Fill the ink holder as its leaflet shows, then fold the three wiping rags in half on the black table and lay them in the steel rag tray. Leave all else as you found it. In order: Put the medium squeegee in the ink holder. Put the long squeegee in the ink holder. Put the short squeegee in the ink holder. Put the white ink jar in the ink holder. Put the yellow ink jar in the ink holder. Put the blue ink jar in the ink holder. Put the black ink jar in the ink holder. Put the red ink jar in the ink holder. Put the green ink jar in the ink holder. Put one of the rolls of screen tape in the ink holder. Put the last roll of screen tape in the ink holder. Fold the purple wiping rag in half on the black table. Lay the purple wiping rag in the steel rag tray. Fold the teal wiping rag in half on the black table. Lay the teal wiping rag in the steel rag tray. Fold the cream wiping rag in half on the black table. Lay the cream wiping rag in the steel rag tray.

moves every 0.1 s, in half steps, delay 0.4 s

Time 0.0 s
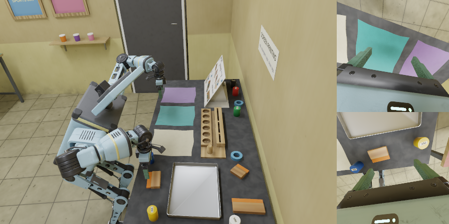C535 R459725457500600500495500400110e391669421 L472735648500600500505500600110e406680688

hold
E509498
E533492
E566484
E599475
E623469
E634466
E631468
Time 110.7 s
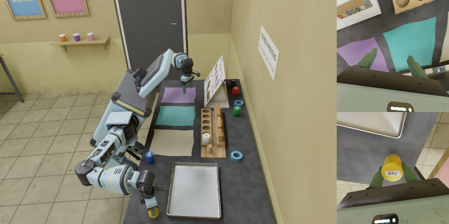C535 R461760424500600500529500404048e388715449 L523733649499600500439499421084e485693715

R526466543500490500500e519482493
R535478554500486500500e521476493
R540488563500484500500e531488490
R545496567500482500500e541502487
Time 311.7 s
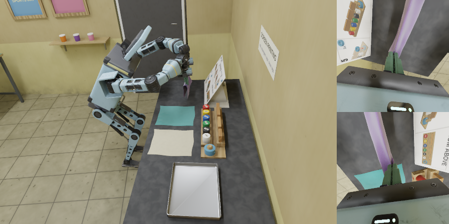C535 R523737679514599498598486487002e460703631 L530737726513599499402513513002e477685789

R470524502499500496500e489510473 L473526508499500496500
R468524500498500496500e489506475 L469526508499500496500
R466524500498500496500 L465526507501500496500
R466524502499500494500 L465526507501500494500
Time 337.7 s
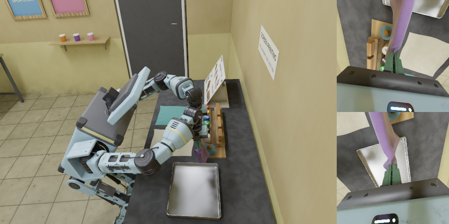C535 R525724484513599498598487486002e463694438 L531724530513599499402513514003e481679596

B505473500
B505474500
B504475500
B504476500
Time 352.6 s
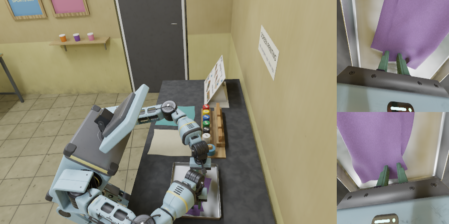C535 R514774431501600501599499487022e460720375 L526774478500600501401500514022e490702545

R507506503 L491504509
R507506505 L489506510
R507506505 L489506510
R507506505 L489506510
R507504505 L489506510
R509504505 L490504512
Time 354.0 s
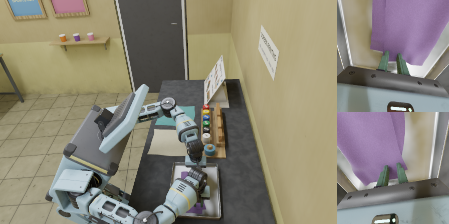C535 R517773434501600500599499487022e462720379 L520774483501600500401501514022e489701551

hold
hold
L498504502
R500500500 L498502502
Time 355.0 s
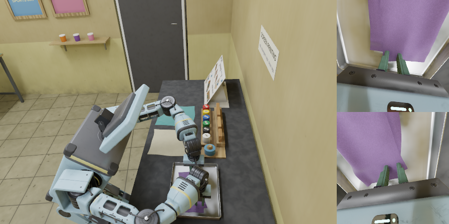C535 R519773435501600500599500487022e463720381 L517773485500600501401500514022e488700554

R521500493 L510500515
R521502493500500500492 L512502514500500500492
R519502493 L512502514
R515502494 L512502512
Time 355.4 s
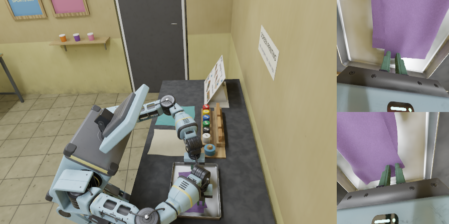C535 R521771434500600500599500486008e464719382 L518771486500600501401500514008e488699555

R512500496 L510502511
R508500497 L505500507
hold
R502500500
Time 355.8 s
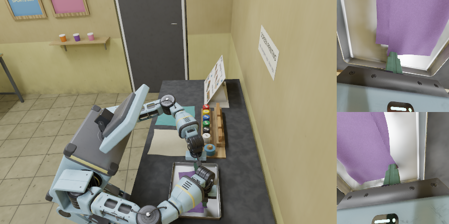C535 R525772433500600500599500486000e465719384 L521771489500600501401500514000e488700557

hold
hold
hold
R500502500 L500502500
R500504500 L500504498
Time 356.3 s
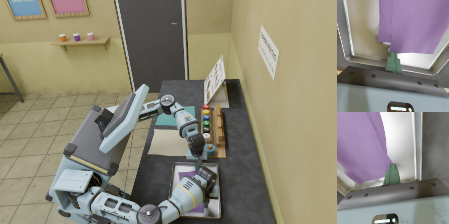C535 R527772432500600500599500486000e465719385 L522771491500600501401500514000e488700558

R502506500 L500506498
R502506500 L500506500
R500506500 L500506500
R500506500 L500506500
hold
R500504500 L500504500
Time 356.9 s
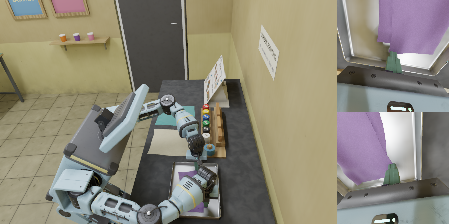C535 R527772432500600500599500486000e465719386 L522772490500600501401500514000e488701558

R500506500 L500506500
R500506500 L500506500
R500506500 L500504500
L500506500
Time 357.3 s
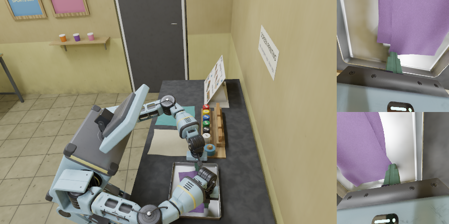C535 R527773432500600500599500486000e465720386 L522773490500600501401500514000e488701558

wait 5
R500506498 L504504499
R499506496 L508504497
R499506494 L511504494
R499504494 L513504492
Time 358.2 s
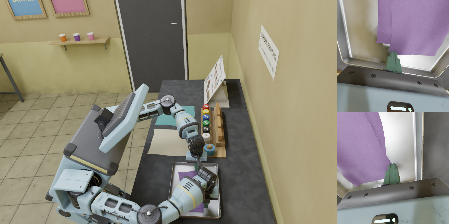C535 R527774432500600500599500486000e465720386 L522774490500600501401500514000e488702558

R499504492 L513504492
R501506492 L513504492
R501506492 L511504492
R499504492 L511504494
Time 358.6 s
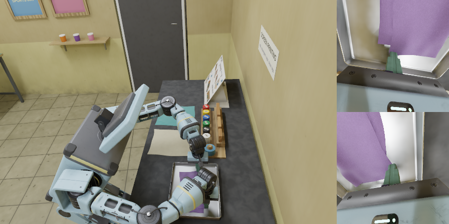C535 R527774432500600500599500486000e465720385 L523774490500600501401500514000e488702557

L513504494
R499506494 L513504492
R499506494 L511504492
R499504492 L511504492
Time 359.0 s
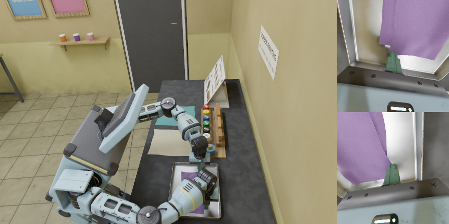C535 R527774430500600500599500486000e465720384 L526774488500600501401500514000e489703554

R499504492 L513504494
R499506494 L513504494
R499506494 L511504492
R499506492 L511504492
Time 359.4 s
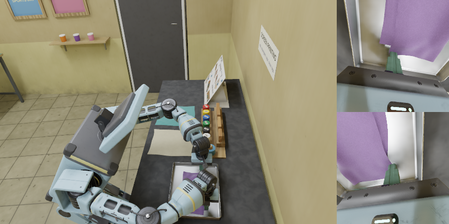C535 R526774429500600500599500486000e464720383 L528774486500600501401500514000e489703551

L509504495
L506504497
hold
hold
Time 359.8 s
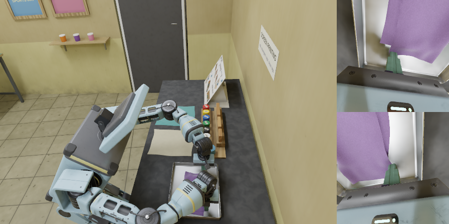C535 R526774428500600500599500486000e464720383 L531774485500600501401500514000e490704549

L502500500
L502498500
R500504498 L502494498
L501488496
L505488491
L508490487
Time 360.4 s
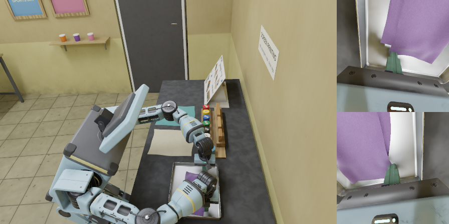C535 R526774428500600500599500486000e464721382 L532774484500600501401500514000e490705547

L512496482
L513500476
L514500474
L515500476
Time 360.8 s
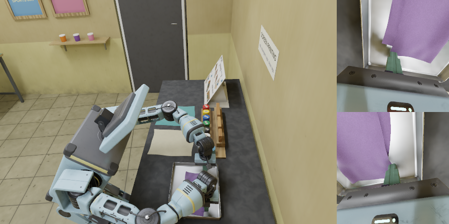C535 R526774428500600500599500486000e464720382 L533772483500600501401500514000e490704546

L513502478
L511504478
L508502483
L507502489
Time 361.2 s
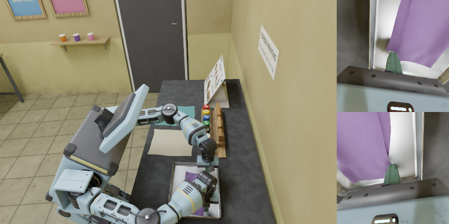C535 R526774428500600500599500486000e464720382 L536771478500600501401500514000e490705540

hold
hold
hold
hold
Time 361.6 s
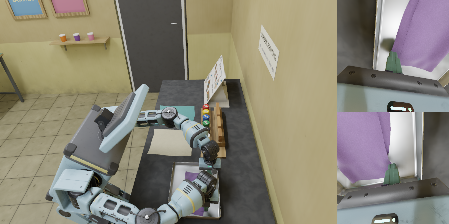C535 R526774427500600500599500486000e464720382 L538771474500600501401499514000e490706534

R500506498 L502504500
L500506500
L500508500
L500506500
L500506500
L500506500
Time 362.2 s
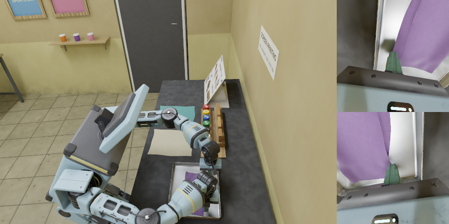C535 R526774428500600500599500486000e464720382 L538772474500600501401500514000e489707533

hold
L502504500
L502506500
L500506498
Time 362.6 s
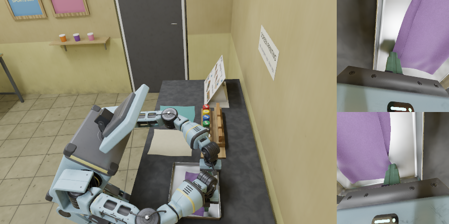C535 R526774427500600500599500486000e464720382 L538773474500600501401500514000e490708533

L500506500
hold
hold
R500508498
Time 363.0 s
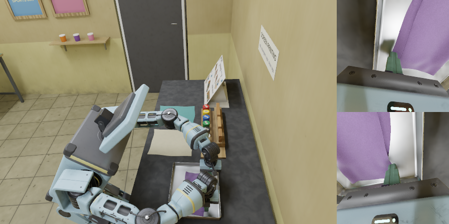C535 R526774427500600500599500486000e464721382 L538774474500600501401500514000e490708533

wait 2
L500506502
R500506498 L501506506
L501506510
L502506512
L502506512
L502506512500500500500
L500506512
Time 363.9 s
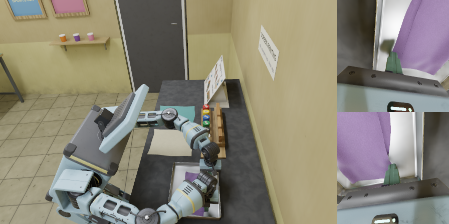C535 R526774427500600500599500486000e464721382 L538774474500600500401500514000e490708533

L502506514
L502506514
L502506514
L502506514
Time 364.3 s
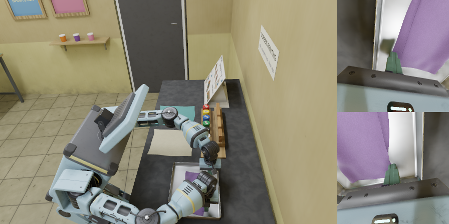C535 R526774427500600500599500486000e464721382 L538774476500600500401500514000e490708536

L502506514
L502506514
R500508498 L502506516
hold
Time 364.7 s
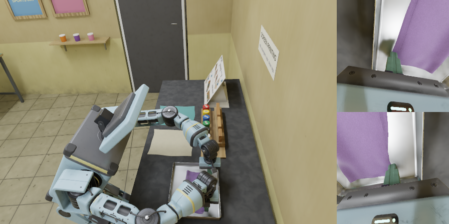C535 R526774428500600500599500486000e464721382 L538774478500600500401500514000e490707538

L503506508
hold
hold
hold
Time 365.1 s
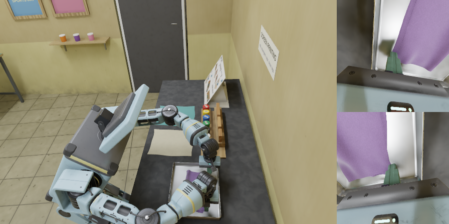C535 R526774428500600500599500486000e464721382 L538774481500600500401500514000e490707540

R500504498 L503504504
R500502498 L503500504
R500496498 L503494504
R500490498 L500486502
R498484500 L496478501
R496478501500500500514 L492474503500498500514
R490474497500500500507 L485468506500498500509
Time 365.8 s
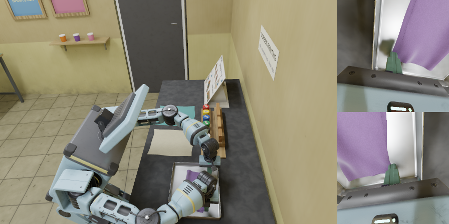C535 R526774428500600500599500486000e464721382 L538774481500600500401500514000e490707541

R481470497500500500509 L477464509500500500515
R471464498 L467462513
R463462497500500500509 L460462520500500500510
R460468500 L457466522
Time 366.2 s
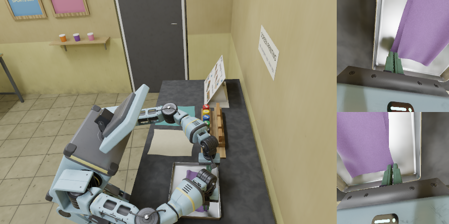C535 R526770427500600500599500486004e464719382 L538770482500600500401500513001e490705542

R458472504500500500508 L453472523500500502517
R455478512e492486485 L447482526
R452482519500500502507e492486487 L446488530500500500506
R449486525 L444490534
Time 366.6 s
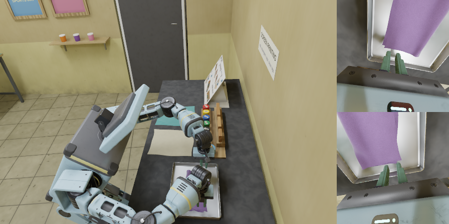C535 R519762427500600500599500486021e461716377 L530760485501600500401501513019e489699549

R450490529500500500508 L444490534500500502507e482480547
R453492527 L450492531
R461492524 L455494527
R472494516 L468496519
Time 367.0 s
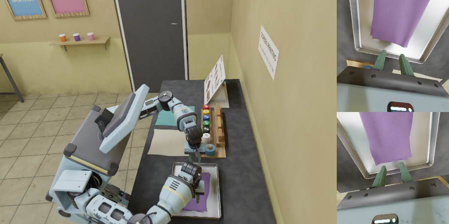C535 R509757430500600500599500486036e459714373 L518756492501600500401501513037e486695560

R483496510 L483498510
R493498505 L492500503
L498500500
R500500500
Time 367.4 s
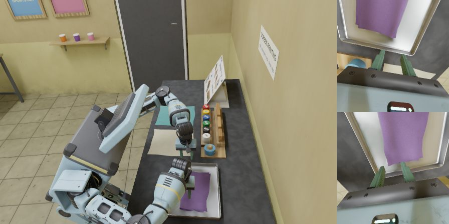C535 R499755436501600500599499486044e458713371 L507755498500600500401500513044e483691570

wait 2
B500501500
B500503500
B499505500
B498508500
B498510500
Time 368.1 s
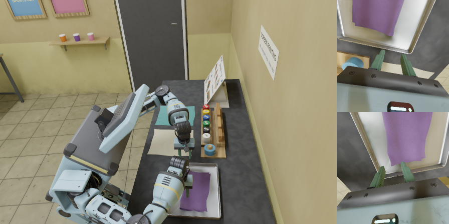C535 R497755437500600500599500486044e458713372 L506755499500600500401500513044e482691572

B498512500
B498514500
B498516500
B497517501
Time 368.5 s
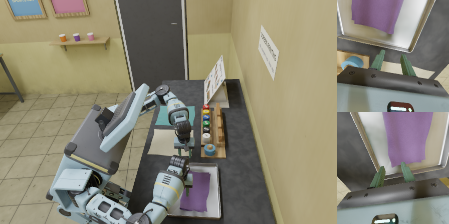C535 R497755439500600500599500486044e458713374 L506755501500600500401500513044e482691574

B497519501
B496522500
B496524500
B496525500
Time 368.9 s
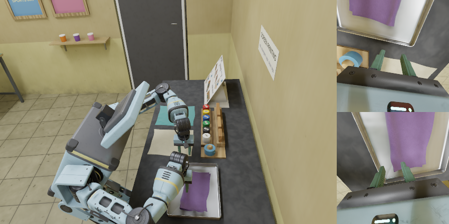C535 R497755445500600500599500486044e458713380 L506755507500600500401500513044e482691580

B496526500
B495528500
B495530501
B495531501
